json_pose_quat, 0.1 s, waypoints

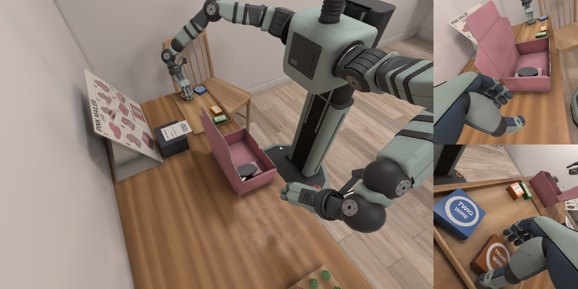R 489 -377 825, 0 0 -100, -20 98 0, 68, tips 12 -1 105, 18 80 105, 3 79 105, -10 80 102. L 431 391 972, -33 -27 -91, -63 78 0, 31, tips 13 -18 104, 18 -60 105, 3 -61 105, -10 -62 102. Base. Camera 724 565 1528, -24 -60 -76, -90 43 -6
{"right": {"position": [0.489, -0.377, 0.825], "rotation": [0.001, 0.101, -0.995, -0.001], "gripper": 0.068, "thumb": [0.012, -0.001, 0.105], "index": [0.018, 0.080, 0.105], "middle": [0.003, 0.079, 0.105], "ring": [-0.010, 0.080, 0.102]}, "left": {"position": [0.431, 0.391, 0.972], "rotation": [0.204, 0.326, -0.920, 0.074], "gripper": 0.031, "thumb": [0.013, -0.018, 0.104], "index": [0.018, -0.060, 0.105], "middle": [0.003, -0.061, 0.105], "ring": [-0.010, -0.062, 0.102]}, "base": [0.000, 0.000, 0.000]}

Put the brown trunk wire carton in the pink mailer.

{"right": {"position": [0.489, -0.373, 0.820], "rotation": [0.001, 0.102, -0.995, -0.002], "ring": [-0.010, 0.079, 0.102]}, "left": {"rotation": [0.204, 0.324, -0.921, 0.074], "thumb": [0.013, -0.017, 0.104], "index": [0.018, -0.061, 0.105]}}
